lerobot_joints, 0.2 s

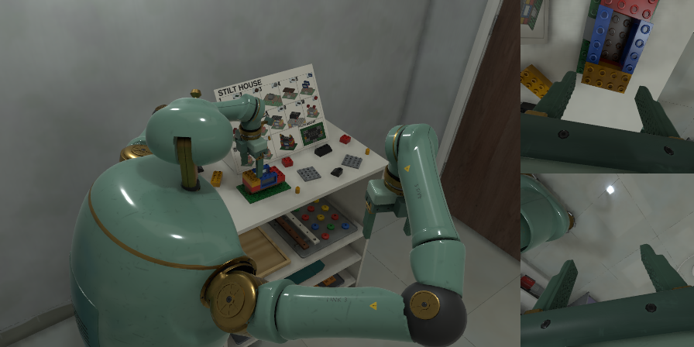R joints 149 54 -96 106 -113 139 -60, 468 -270 295, -1 0 -100, 89 -47 0, 78. L joints 91 58 -60 118 138 -134 107, 497 273 106, 2 -2 -100, 0 -100 2, 73. Torso joints 145. Base. Camera -118 -631 926, 46 64 -61, 82 -57 2
{"right_j1.pos": 148.7, "right_j2.pos": 54.3, "right_j3.pos": -96.0, "right_j4.pos": 106.2, "right_j5.pos": -112.8, "right_j6.pos": 139.1, "right_j7.pos": -59.8, "right_grip.pos": 71, "left_j1.pos": 91.2, "left_j2.pos": 58.0, "left_j3.pos": -59.7, "left_j4.pos": 117.9, "left_j5.pos": 138.0, "left_j6.pos": -134.4, "left_j7.pos": 107.1, "left_grip.pos": 66, "t1.pos": 145.2, "forward.pos": 0.0, "left.pos": 0.0, "turn_left.pos": 0.0}

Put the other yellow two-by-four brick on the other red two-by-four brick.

{"right_j1.pos": 140.7, "right_j2.pos": 49.6, "right_j3.pos": -91.6, "right_j4.pos": 108.1, "right_j5.pos": -111.1, "right_j6.pos": 132.0, "right_j7.pos": -50.8, "right_grip.pos": 74, "left_j1.pos": 97.4, "left_j2.pos": 59.6, "left_j3.pos": -59.1, "left_j4.pos": 119.1, "left_j5.pos": 141.1, "left_j6.pos": -133.0, "left_j7.pos": 115.1, "left_grip.pos": 66, "t1.pos": 145.3, "forward.pos": -0.1, "left.pos": -0.1, "turn_left.pos": 0.0}
